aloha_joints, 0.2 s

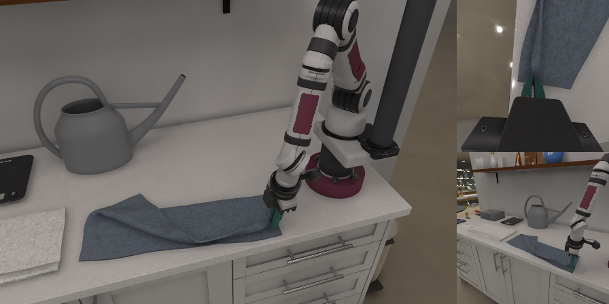R joints -36 33 130 -32 29 47, 245 126 936, 2 -21 -98, 8 -98 21, 4. Camera 526 699 1628, -22 -77 -60, -96 28 -1
[-0.630, 0.583, 2.270, -0.559, 0.502, 0.826, 0.05]

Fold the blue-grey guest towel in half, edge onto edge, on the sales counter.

[-0.630, 0.586, 2.270, -0.561, 0.499, 0.830, 0.35]
